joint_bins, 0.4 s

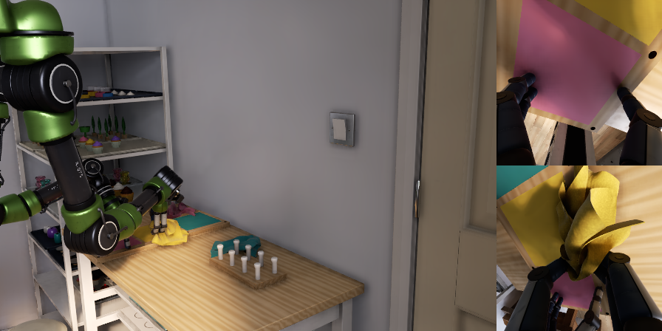R joints -30 10 94 46 -68 126, 481 132 835, 3 30 -95, -15 -94 -30, 0, tips 0 -7 146, 12 4 144, -12 5 147. L joints 8 -20 126 -141 93 -70, 349 186 811, 0 0 -100, 37 -93 0, 121, tips 0 68 146, 12 -71 145, -12 -71 145. Torso joints 600. Base. Camera -204 -1303 1383, 59 78 -21, 80 -60 -3

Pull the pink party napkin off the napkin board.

133 129 127 131 122 125 0 128 128 128 128 128 128 128 128 128 128 128 127 128 127 128 239 128 128 128 128 128 128 128 128 128 128 128 128 128
